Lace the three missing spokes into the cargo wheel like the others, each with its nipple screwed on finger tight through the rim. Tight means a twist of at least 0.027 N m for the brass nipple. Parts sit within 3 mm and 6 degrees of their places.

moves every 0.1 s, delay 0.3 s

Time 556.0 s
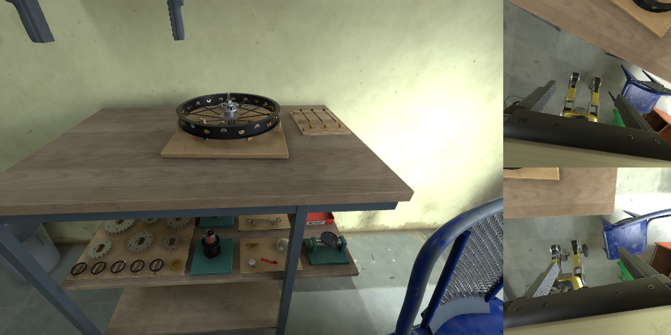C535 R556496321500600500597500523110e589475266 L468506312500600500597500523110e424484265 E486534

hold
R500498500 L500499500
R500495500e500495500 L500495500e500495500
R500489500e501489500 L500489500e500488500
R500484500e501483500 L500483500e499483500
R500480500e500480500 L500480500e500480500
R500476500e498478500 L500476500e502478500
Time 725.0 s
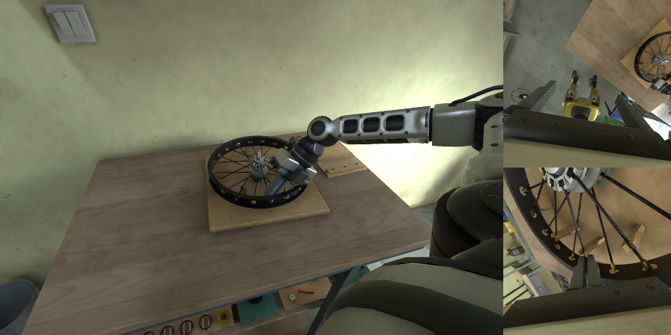C540 R513610352443580482577560524004e594538318 L435504290500600500578500562110e415482230 E461539

R502502501508507456500
R503501503511508449500
R504501503512508445500
R503498502511507452500
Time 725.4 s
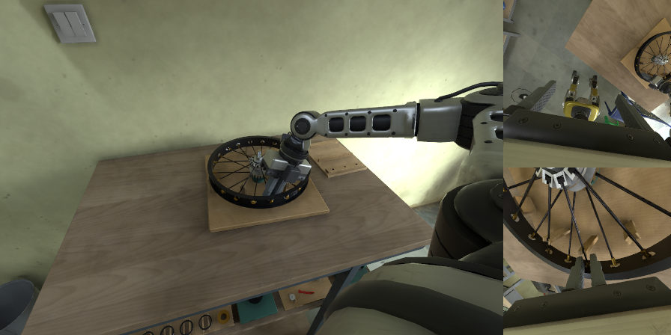C540 R513611352471595488592531523012e588539323 L435504290500600500578500562110e415482230 E461539

R501497500508506464488
R501498500503502486500
R500500500498498511500e517494498
R498503499493495533500e555491489
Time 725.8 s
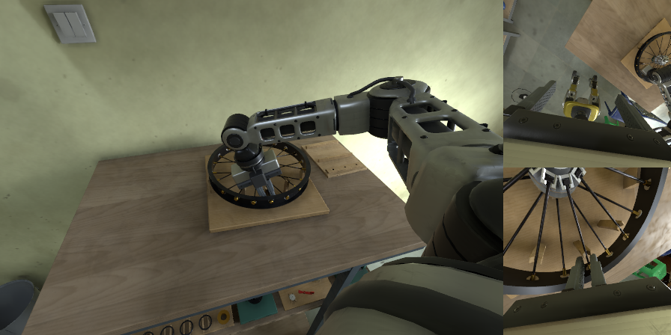C540 R514612353543590502590457511012e559541336 L435504290500600500578500562110e415482230 E461539

R497503498489492548500e580493475
R496502497489491553500
R496501497489492551500
R497501497490493545500
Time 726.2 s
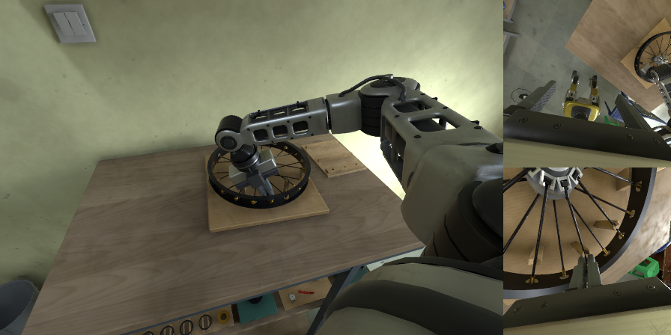C540 R514611353542591502590458510004e563540336 L435504290500600500578500562110e415482230 E461539

R498500498493494537500
R499500498497497520514
R500501498501501496508
R501502499504503474500
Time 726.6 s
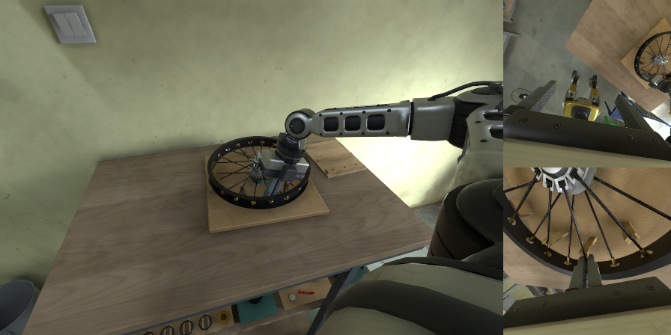C540 R513611352463592486589540523004e590539321 L435504290500600500578500562110e415482230 E461539

R501502500507505460500
R502502501509507453500e449503534
R503501502511509448500e428503538
R503498503512508447500e416505533
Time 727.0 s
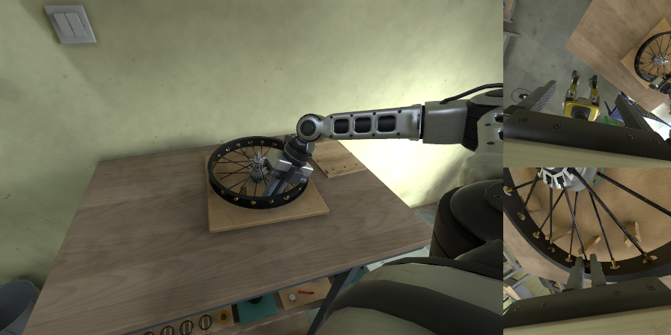C540 R513612352463592486589540523012e590539321 L435504290500600500578500562110e415482230 E461539

R502497501510506456500
R501497500507504471488
R501500499501501496500
R501501499496497519500
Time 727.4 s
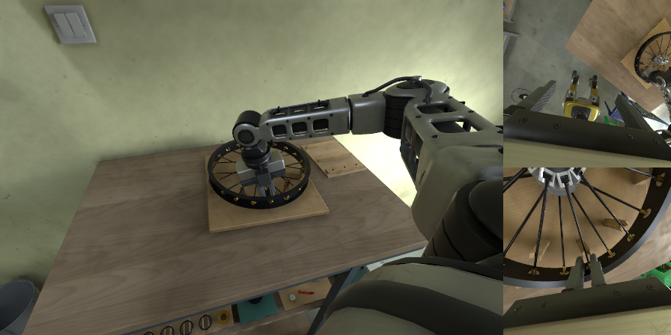C540 R514612352533594500593467513012e563541335 L435504290500600500578500562110e415482230 E461539

R498504498491494540500
R497504497489492551500
R496503497489492552500
R496502497490492548500
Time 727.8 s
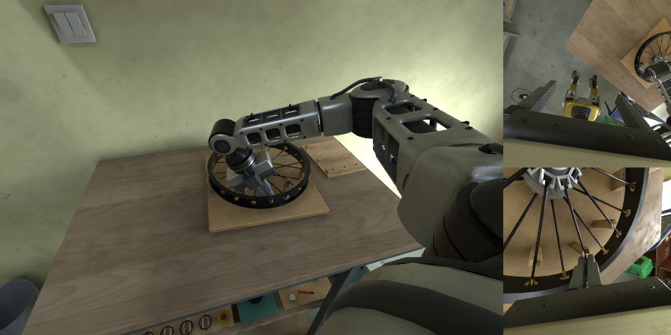C540 R514611353544590502589456510004e558541337 L435504290500600500578500562110e415482230 E461539

R497501497492493541500
R497501498494495532515
R499501499497498512508
R500502499502501489500
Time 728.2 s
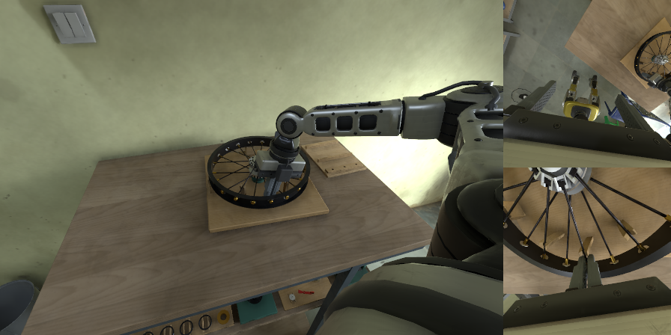C540 R513611352480598491595522521004e588539323 L435504290500600500578500562110e415482230 E461539

R500502499506503470500e480500517
R501501500508506459500e463502528
R502501501509508453500e445504535
R503501502511508448500e425506537
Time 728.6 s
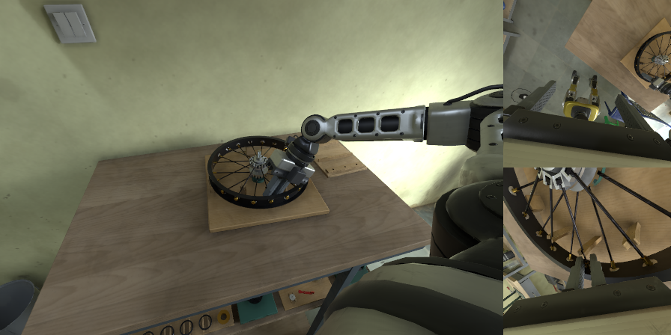C540 R513611352455588484585548523012e592539319 L435504290500600500578500562110e415482230 E461539

R503498502511507449500
R502497501509506459500
R501498500505504476488
R501500500500500501500
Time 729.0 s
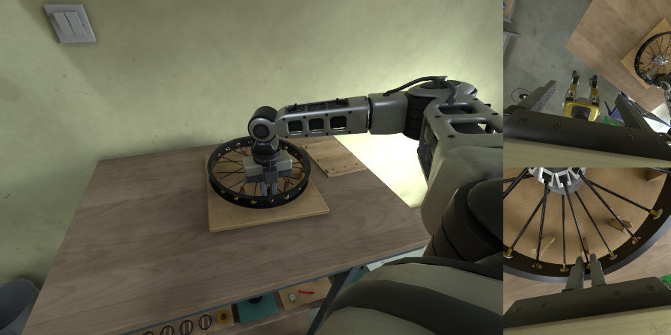C540 R513612352519598498597481516012e570540333 L435504290500600500578500562110e415482230 E461539

R498503500495496525500
R498503499491493543500
R497503498489491552500
R496502498489491552500
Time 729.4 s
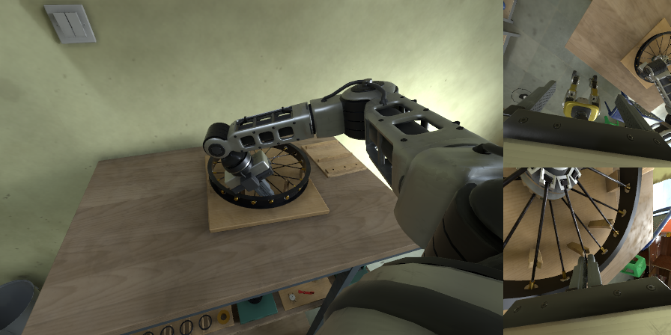C540 R514611353552586503585448508004e554542337 L435504290500600500578500562110e415482230 E461539

R496501497489492549500
R497500498492494541500
R498500499495496529514
R499501499499499505508
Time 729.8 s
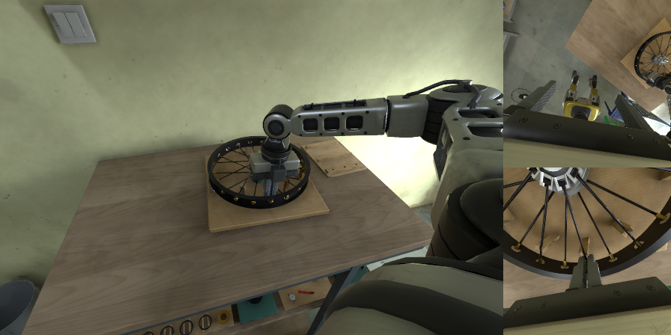C540 R513611353485599492596516521004e584540326 L435504290500600500578500562110e415482230 E461539

R501501500503502482500
R501500500507505466500e476500520
R502500501509507456500
R503501502511508449500
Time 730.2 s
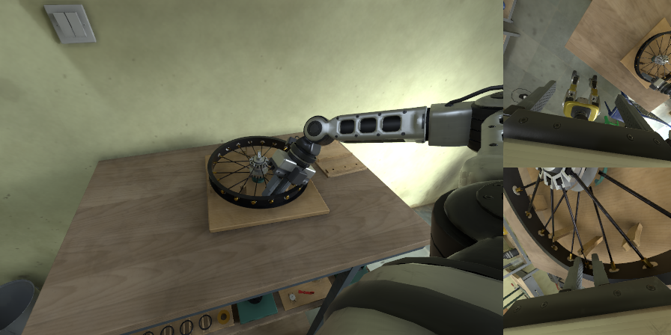C540 R513611352448583483580555523018e593539319 L435504290500600500578500562110e415482230 E461539

R503500502512508446500
R502498502511507452500e420506526
R501497500508506463500e434503514
R501497500505503478500e459500506
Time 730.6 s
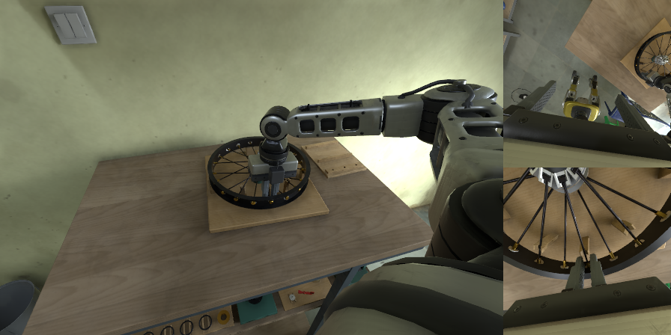C540 R513612352507600496598494518012e576541330 L435504290500600500578500562110e415482230 E461539

hold
R501500500500500498500
R500500500
hold
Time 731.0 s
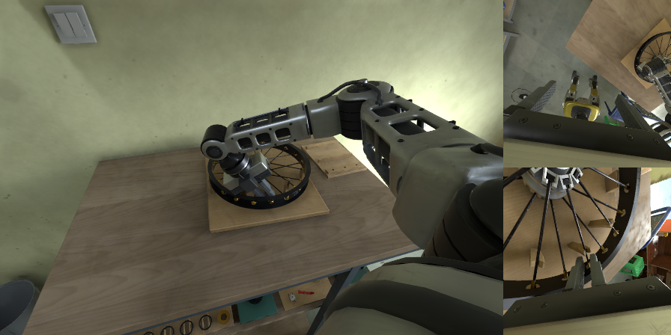C540 R514611352558581504581441506012e549542338 L435504290500600500578500562110e415482230 E461539

R499501500500500501488
R500501500498499509500
R499502500496497520500
R498503500493495535500
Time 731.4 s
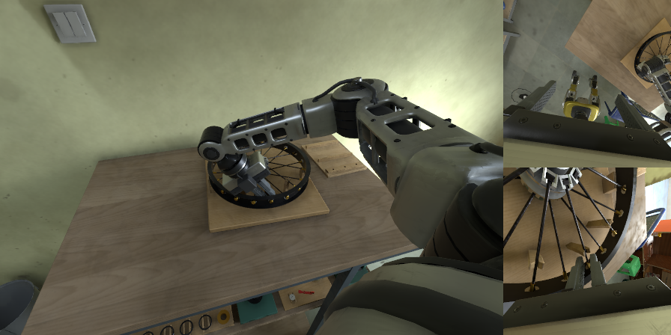C540 R514611353560580504580440506012e548542338 L435504290500600500578500562110e415482230 E461539

R497504499490493548500
R496503498489492552500
R497502498489492549500
R497501497491492544500
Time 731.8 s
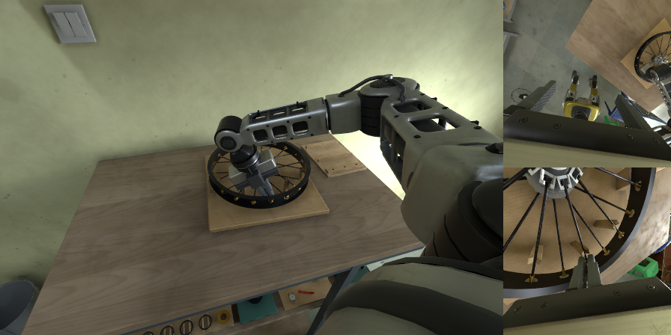C540 R514611353535594501593465512004e563540336 L435504290500600500578500562110e415482230 E461539

R497501498493494536500
R499501499496497522514
R500502499501500498508
R501502499505503476500
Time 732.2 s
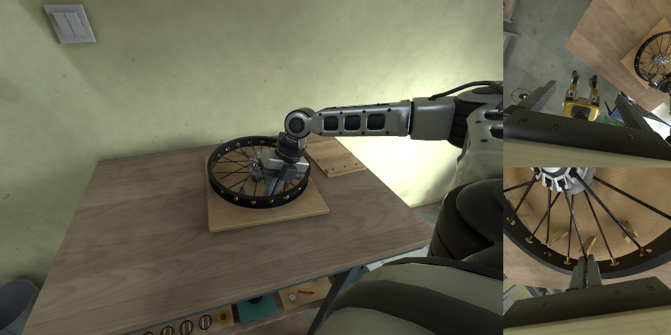C540 R513611352464592487589539523004e590539321 L435504290500600500578500562110e415482230 E461539

R501502499507505461500e469501525
R502502501509507453500e450501534
R503501502511508448500e430503538
R502499503512509447500e418506533
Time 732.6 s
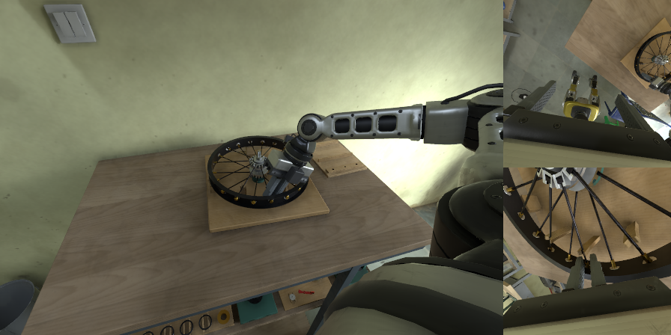C540 R513611352461591486588541523012e591539320 L435504290500600500578500562110e415482230 E461539

R502497502510507455500e424507522
R501497500507504469488
R501498500502501493500
R498501499497497518500
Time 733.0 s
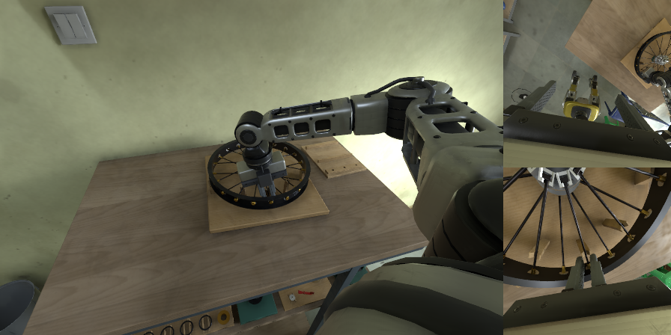C540 R514613352532595500594468513012e564541335 L435504290500600500578500562110e415482230 E461539

R497502499492494538500
R497502497489492550500
R496501497489492552500
R496500496489492548500
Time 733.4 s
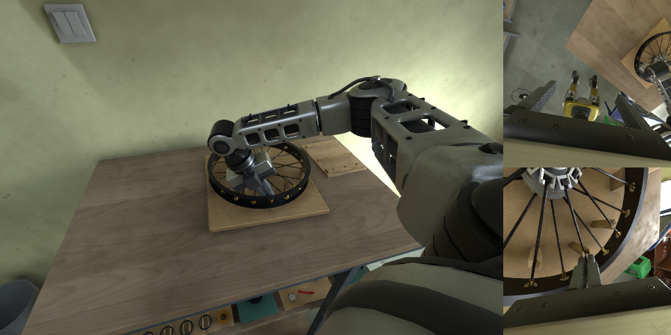C540 R514611353545589502589455510004e557541337 L435504290500600500578500562110e415482230 E461539

R497499497491493542500
R498499498493495534515
R500500499497498515508
R500500500502501491500
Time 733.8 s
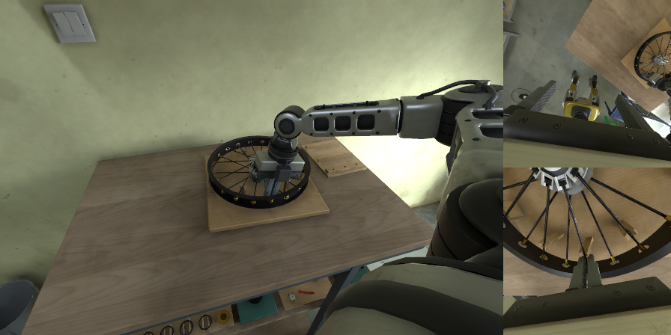C540 R513611352474596489593528522004e588539323 L435504290500600500578500562110e415482230 E461539

R500502500505504472500e481500516
R501502500507506460500e465501527
R503502501509507453500
R504501502511508447500
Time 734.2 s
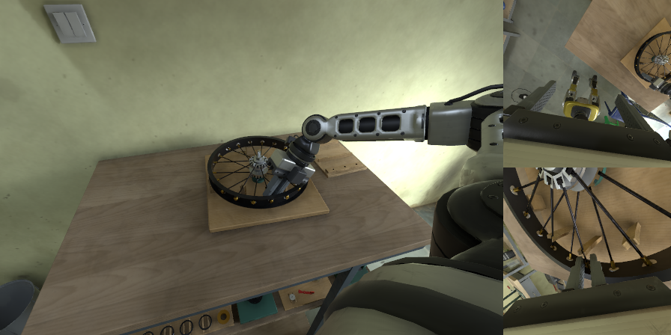C540 R512611352454587484584549524012e592539319 L435504290500600500578500562110e415482230 E461539

R503499502512508448500
R502497501510507457500
R502497500506504473488
R501499500501500498500e497497501
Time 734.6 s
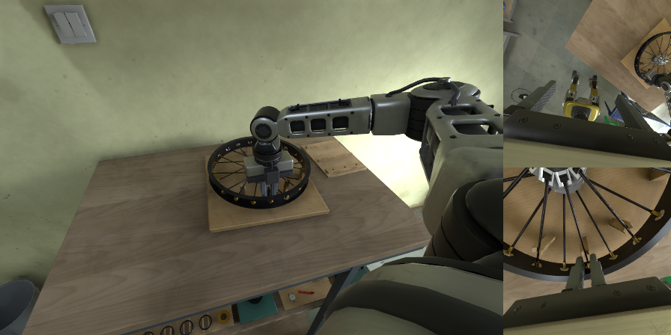C540 R513612352517599497597484517012e571541333 L435504290500600500578500562110e415482230 E461539

R498503500496496523500e538492494
R498504500491494541500e570492482
R497504499489492551500
R496503498489492553500
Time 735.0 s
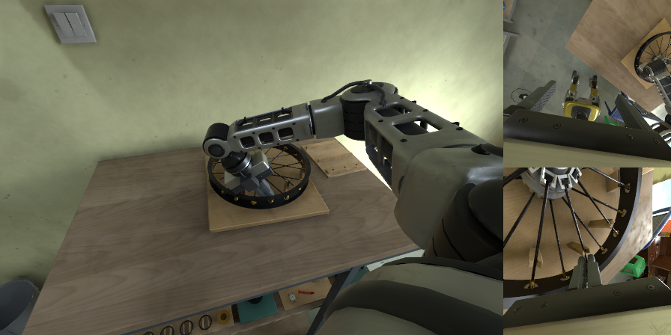C540 R514611352555583503583445508005e553542338 L435504290500600500578500562110e415482230 E461539

R496501498490492550500
R496500499492493541500
R498500500495496529514
R499501500499499507508
